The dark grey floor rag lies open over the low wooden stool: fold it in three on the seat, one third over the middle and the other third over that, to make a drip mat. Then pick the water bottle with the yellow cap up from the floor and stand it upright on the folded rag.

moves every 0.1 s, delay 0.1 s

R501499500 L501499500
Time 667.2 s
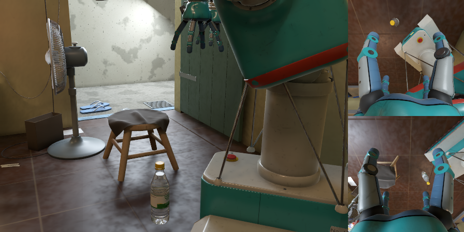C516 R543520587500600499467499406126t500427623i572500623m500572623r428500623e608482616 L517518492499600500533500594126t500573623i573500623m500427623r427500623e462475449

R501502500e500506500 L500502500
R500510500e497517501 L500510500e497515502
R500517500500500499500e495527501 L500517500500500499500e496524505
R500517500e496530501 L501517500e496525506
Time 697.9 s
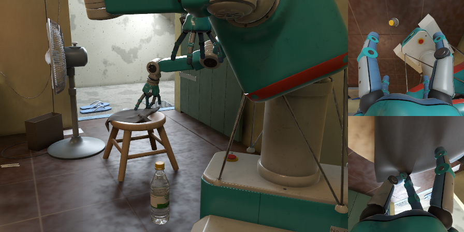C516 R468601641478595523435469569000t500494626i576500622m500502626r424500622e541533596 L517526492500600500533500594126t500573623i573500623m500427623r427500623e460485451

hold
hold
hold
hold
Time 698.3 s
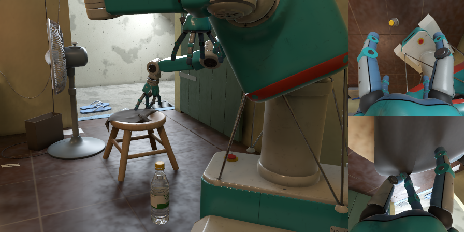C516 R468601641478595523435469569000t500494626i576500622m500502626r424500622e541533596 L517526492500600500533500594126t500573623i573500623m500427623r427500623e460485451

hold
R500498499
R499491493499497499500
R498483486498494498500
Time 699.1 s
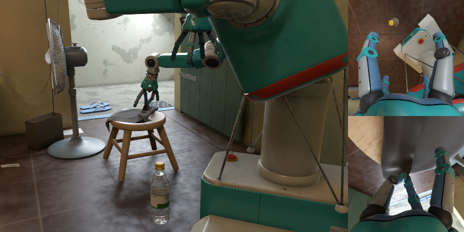C516 R466594635480596518428473563000t500494626i576500622m500502626r424500622e544533597 L517526492500600500533500594126t500573623i573500623m500427623r427500623e460485451

R487497507502501502500
R487504512503503504500
R491510514505504506500
R498514516507505508500
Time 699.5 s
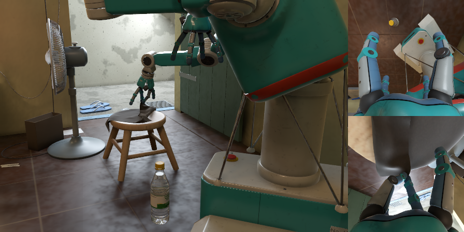C516 R461593637477595521429469563000t500494626i576500622m500502626r424500622e538530596 L517526492500600500533500594126t500573623i573500623m500427623r427500623e460485451

R502517517508505509500
R504516515508505508500
R503509509506503505500
hold
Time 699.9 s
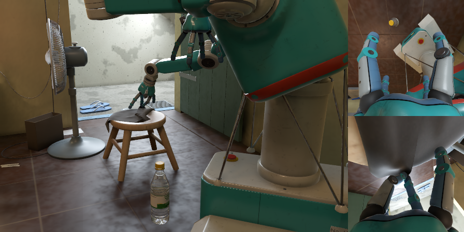C516 R460600644468589533438454564000t500494626i576500622m500502626r424500622e539533594 L517526492500600500533500594126t500573623i573500623m500427623r427500623e460485451

R500498500
hold
hold
hold
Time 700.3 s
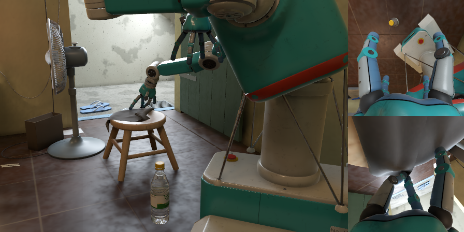C516 R461601645467588535439452563000t500494626i576500622m500502626r424500622e540534594 L517526492500600500533500594126t500573623i573500623m500427623r427500623e460485451

hold
hold
hold
hold
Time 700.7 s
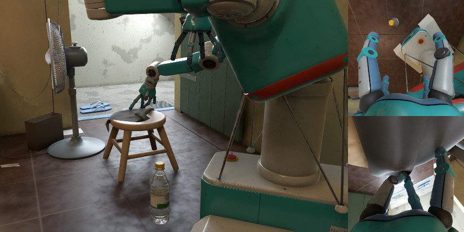C516 R461601645467588535439452563000t500494626i576500622m500502626r424500622e540534594 L517526492500600500533500594126t500573623i573500623m500427623r427500623e460485451

Rt500518489i501500499m500476486r499500500
Rt500506494i508500496m500491494r492500496
Rt500490497i513500493m500511498r488500494
Rt500485497i515500491m500522497r485500491
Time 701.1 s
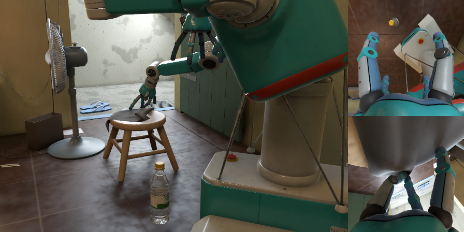C516 R461601645467588535439452563000t500494625i577500621m500503626r423500621e540534594 L517526492500600500533500594126t500573623i573500623m500427623r427500623e460485451

Rt500481498m500527497r489500492
Rt500487500i506500495m500519498
Ri504500497m500508499r497500497
Rt500494502i503500497
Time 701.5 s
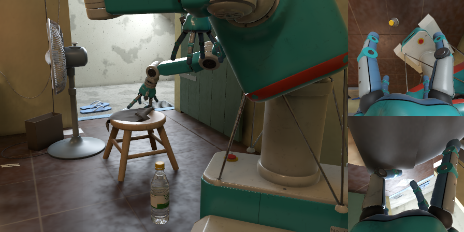C516 R461601645467588535439452563028t500480621i591500613m500521624r409500613e540534594 L517526492500600500533500594126t500573623i573500623m500427623r427500623e460485451

Rt500494502
Rt500493503i503500497
Rt500493503i502500498
Rt500492503
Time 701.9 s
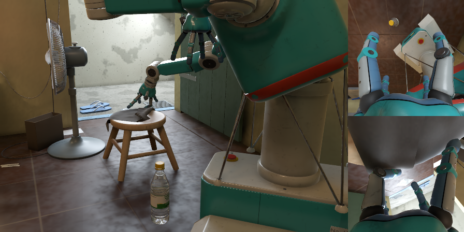C516 R461601646467587535439452563034t500478622i591500613m500525623r410500614e540534594 L517526492500600500533500594126t500573623i573500623m500427623r427500623e460485451

Ri503500497
R501499498t500491502
R500490500
R498481500t500491502
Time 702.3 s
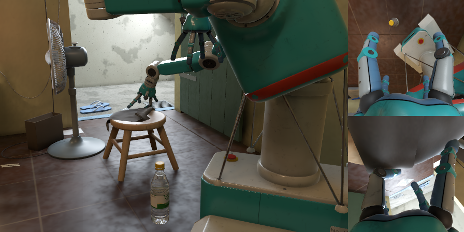C516 R461600646467587535439452563035t500477623i590500614m500525623r410500614e540534594 L517526492500600500533500594126t500573623i573500623m500427623r427500623e460485451

R499473499t500497501
R501474494499499499500t500504499
R503484481495493493500t500506499
R503496468490486487500
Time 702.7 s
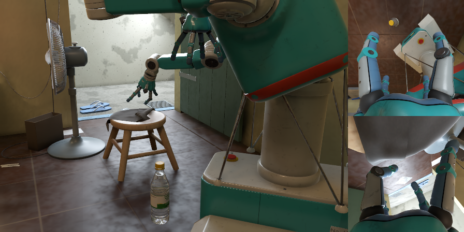C516 R460591645467588534439452563042t500470624i590500614m500525623r410500614e544533597 L517526492500600500533500594126t500573623i573500623m500427623r427500623e460485451

R504502461489483484500
R505505457488483483500
R506506456488483483500t500501500
R505506461489484485500
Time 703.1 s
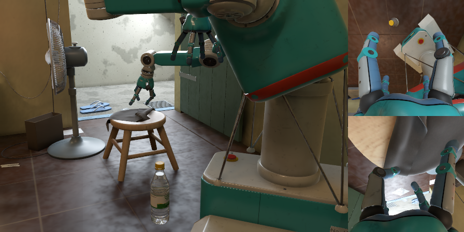C516 R463592628482597514417478552038t500475623i590500614m500525623r410500614e540531596 L517526492500600500533500594126t500573623i573500623m500427623r427500623e460485451

R503503477494490491500
R501500492498497497500
hold
hold
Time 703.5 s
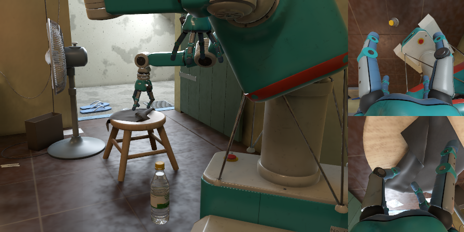C516 R464595617495600503408495539037t500475623i590500614m500525623r410500614e535531593 L517526492500600500533500594126t500573623i573500623m500427623r427500623e460485451

R499507503t500506500i506500494m500496501r493500494
R498515505499500499500
R498516503m500496500r494500495
R499511501t500502499m500497499
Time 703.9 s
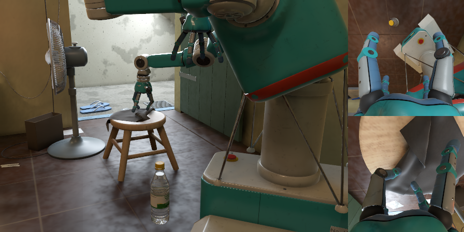C516 R464598618496600502408496540031t500479623i591500613m500523623r407500612e532530591 L517526492500600500533500594126t500573623i573500623m500427623r427500623e460485451

R501509500t500506497i503500497m500491496r499500499
R501507500t500503499i504500496m500497499r499500499
Rt500506498i503500498m500492497r501500501
R501501500t500508497i501500500m500488495r504500503
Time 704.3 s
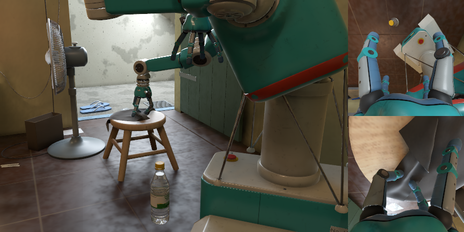C516 R463603619496600502408496540019t500485621i592500612m500517621r405500609e529529589 L517526492500600500533500594126t500573623i573500623m500427623r427500623e460485451

R503501498500501499500t500508496i497500502m500487494r505500504
R505500495499502498500t500504498i494500505m500493497r505500504
R508499492499502498500t500500501i494500504m500500501r505500504
R511498490499503498500t500497503m500504503r505500504
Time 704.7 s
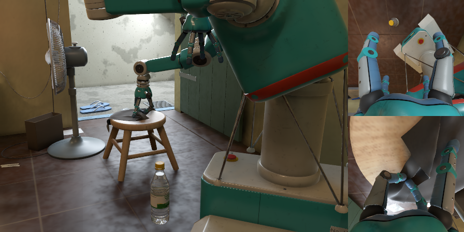C516 R464603618498600501409498541001t500492618i589500615m500507617r409500613e529530589 L517526492500600500533500594126t500573623i573500623m500427623r427500623e460485451

R513498489499503499500t500496503i500500499m500506504r506500504
R512499489499503500500t500497503i499500500r502500501
R512499489500503500500r499500499
R512500489500503499500i502500499m500503502r498500499
